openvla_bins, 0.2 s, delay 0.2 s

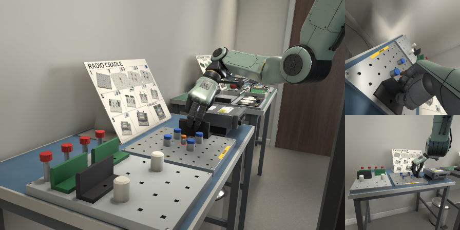R 80 31 996, -32 89 34, -41 19 -89, 11, tips 20 40 148, 31 69 150, 8 70 150, -13 51 67. Base. Camera 1157, 5 -97 -24

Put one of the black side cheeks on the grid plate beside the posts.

128 113 123 128 130 128 55 128 128 128 128 128 128 128 129 128 128 126 133 128 128 128
